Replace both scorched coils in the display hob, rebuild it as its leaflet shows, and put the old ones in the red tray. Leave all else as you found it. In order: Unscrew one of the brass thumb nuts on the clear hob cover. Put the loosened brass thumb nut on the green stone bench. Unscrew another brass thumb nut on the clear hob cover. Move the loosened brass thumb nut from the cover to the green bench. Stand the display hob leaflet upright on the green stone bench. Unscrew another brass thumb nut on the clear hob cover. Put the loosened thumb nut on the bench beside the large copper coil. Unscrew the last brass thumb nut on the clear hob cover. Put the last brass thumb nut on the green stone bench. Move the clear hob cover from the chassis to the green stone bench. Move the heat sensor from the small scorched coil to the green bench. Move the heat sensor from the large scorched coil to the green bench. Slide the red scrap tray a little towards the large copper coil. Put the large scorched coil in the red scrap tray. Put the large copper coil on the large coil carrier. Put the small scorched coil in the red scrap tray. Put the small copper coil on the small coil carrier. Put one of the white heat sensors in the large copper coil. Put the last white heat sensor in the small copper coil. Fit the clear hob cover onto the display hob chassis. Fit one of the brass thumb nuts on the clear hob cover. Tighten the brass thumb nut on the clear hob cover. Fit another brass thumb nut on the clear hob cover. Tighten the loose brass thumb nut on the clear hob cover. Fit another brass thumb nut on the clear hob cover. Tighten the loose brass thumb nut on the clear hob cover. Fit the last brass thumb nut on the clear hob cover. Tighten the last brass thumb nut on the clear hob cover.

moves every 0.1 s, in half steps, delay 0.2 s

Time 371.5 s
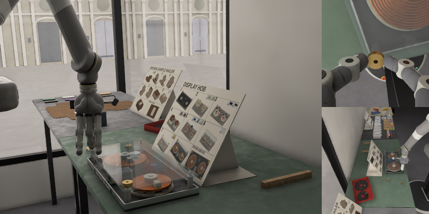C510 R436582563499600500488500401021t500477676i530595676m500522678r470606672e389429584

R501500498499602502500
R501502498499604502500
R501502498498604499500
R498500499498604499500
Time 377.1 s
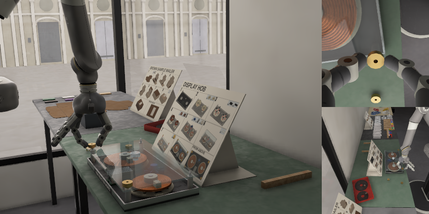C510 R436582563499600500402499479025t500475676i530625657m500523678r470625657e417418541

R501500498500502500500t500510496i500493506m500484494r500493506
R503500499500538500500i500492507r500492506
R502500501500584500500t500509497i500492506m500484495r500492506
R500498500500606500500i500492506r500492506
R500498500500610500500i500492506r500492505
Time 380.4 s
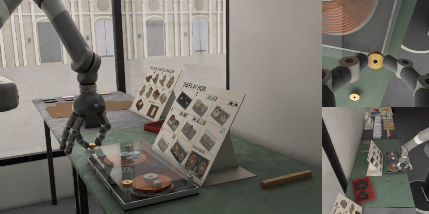C510 R436582563499600500404499473021t500477675i530595677m500521678r470594676e380440595

R503500499498584499500
R503500499500544500500
hold
hold
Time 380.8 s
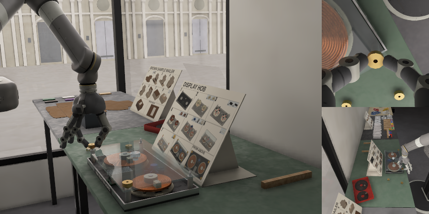C510 R436582563499600500405499531021t500477675i530595677m500521678r470594676e375445600

R500500500
R500500500500500500500
hold
hold
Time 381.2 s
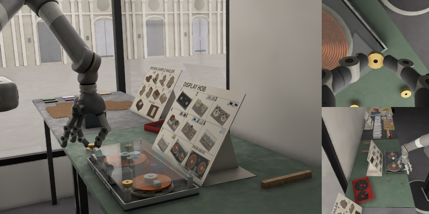C510 R436582563499600500405499532021t500477675i530595677m500521678r470594676e375445600

hold
R500500500500500500500
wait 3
R500500500500496500500t500507498m500487495
R502500501500492500500t500502499m500495498
R503500499500482500500t500499500m500501500
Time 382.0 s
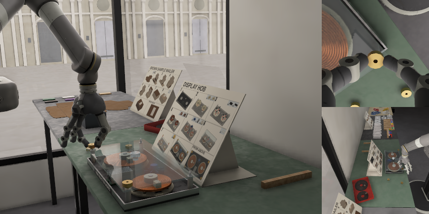C510 R436582563499600500405499531021t500477675i530595677m500521678r470594676e375445600

R501498498500468500500t500498500m500502500
R501498498500444500500t500497500m500503500
R500500500500420500500t500496500
R500500500500406500500t500498500m500502500
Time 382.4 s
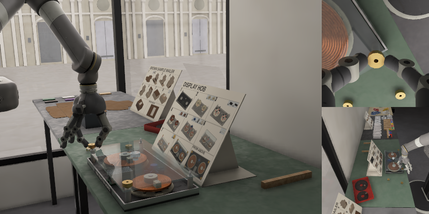C510 R436582563499600500401499512025t500476675i530595677m500524678r470594676e377442598

R500500500500400500500t500499500
R500500500500398500500t500499500i500510495r500510495
R500498500503398499500i500517491r500519489
R500498500502394501500t500499500i500520487r500520488
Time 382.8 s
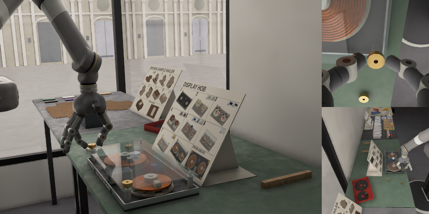C510 R436582563499600500418499442030t500473675i530595676m500526678r470595676e383435592

R501500498500394500500t500499500i500518487r500518488
R500500500500392500500i500513490r500512491e526476466
R498498499502392501500i500508493r500508494
R500498500502392501500i500504497
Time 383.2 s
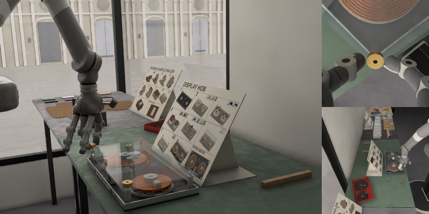C510 R436582563500600500487500401031t500472676i530618662m500526678r470618662e389429583

R501500498500392500500i500502498r500502498
R500500500500392500500i500501499e529480463
R500500500502394501500r500501499
R500498500502394501500
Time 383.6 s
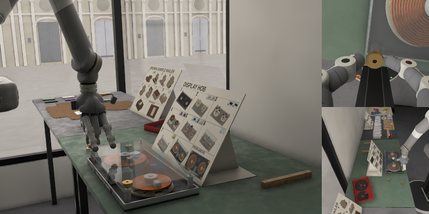C510 R436582563500600500566500425031t500472676i530624658m500526678r470623658e396424574

R501498498502392501500i500503497r500505496
R498500499500392500500i500503497r500503497
R500500500500394500500i500503497r500501499e521492466
R500500500502394501500i500503497
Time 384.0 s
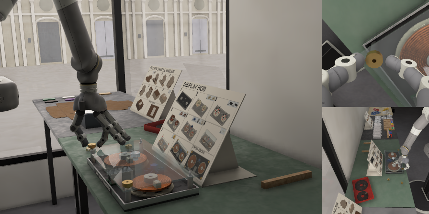C510 R436582563499600500600501499031t500472676i530620662m500526678r470624657e403420565

R500500500502394501500i500506495
R501498498500394500500
R500498500500394500500i500505496
R498500499502394501500i500503497
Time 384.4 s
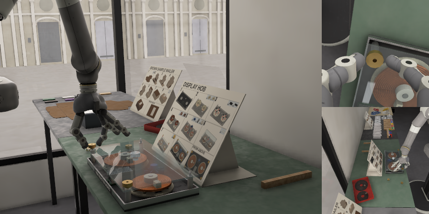C510 R436582563500600500568500574031t500472676i530620661m500526678r470625657e407418557

R501500498502392501500e515498478
R501500498500392500500
R499500502500394500500
R500500500500394500500
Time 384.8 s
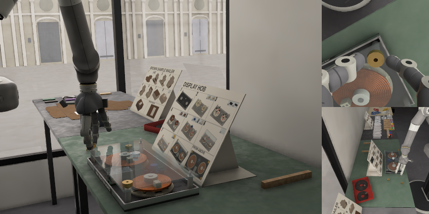C510 R436582562499600500490500599031t500472676i530624657m500526678r470625657e411418552

R501500498500394500500
R500500500502394501500
R499500502502394501500
R500502500501394498500
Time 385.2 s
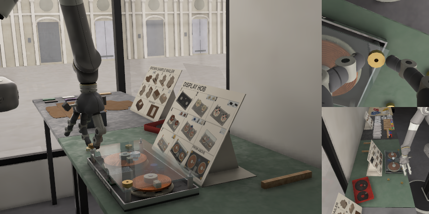C510 R436582563499600500419500559031t500472676i530625657m500526678r470625657e414418546

R500502500501396498500
R500500500500430500500
R501500498500476500500
R500500500500498500500
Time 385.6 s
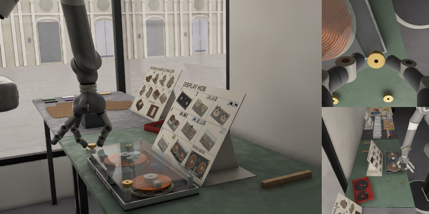C510 R436582563500600500401500484031t500472676i530625657m500526678r470625657e417418541

hold
Rt500502501m500497500
Rt500504501m500494500
Rt500505500
